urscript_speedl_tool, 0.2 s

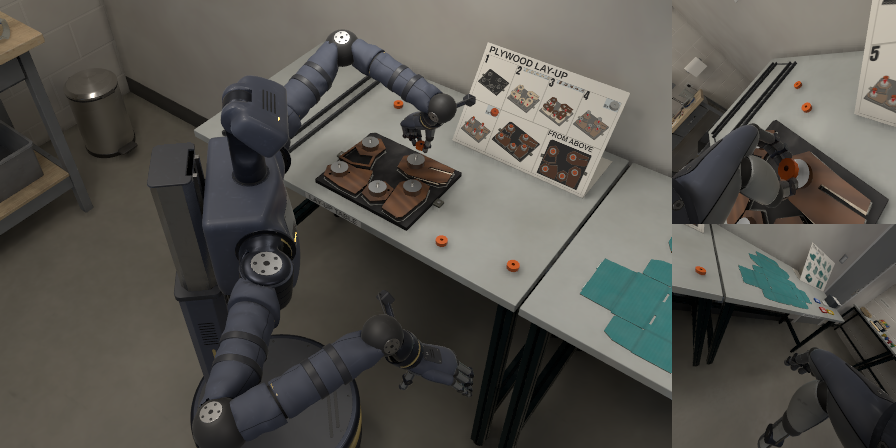R 140 1196 719, 0 100 0, 100 0 8, 96, tips 15 -12 123, 21 106 124, 4 106 125, -13 107 122, -28 104 102. L 183 1245 1502, 1 100 0, 47 0 -88, 24, tips 15 -26 124, 23 -66 126, 6 -65 125, -10 -42 56, -22 -41 51. Base. Camera 1351, -3 72 69, 100 4 0

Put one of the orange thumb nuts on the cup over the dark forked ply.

speedl(in_tool([0.000, 0.000, 0.000, 0.00, 0.00, 0.00]), a=5) # right
rq_move(0) # right
set_thumb([0.000, 0.000, 0.000]) # right
set_index([0.000, 0.000, 0.000]) # right
set_middle([0.000, 0.000, 0.000]) # right
set_ring([0.000, 0.000, 0.000]) # right
set_little([0.000, 0.000, 0.000]) # right
speedl(in_tool([-0.024, -0.028, 0.085, -0.01, 0.01, -0.20]), a=5) # left
rq_move(230) # left
set_thumb([0.000, 0.000, 0.000]) # left
set_index([0.000, 0.000, 0.000]) # left
set_middle([0.000, 0.000, 0.000]) # left
set_ring([0.000, 0.000, 0.000]) # left
set_little([0.000, 0.000, 0.000]) # left
set_base([0.000, 0.000, 0.00])
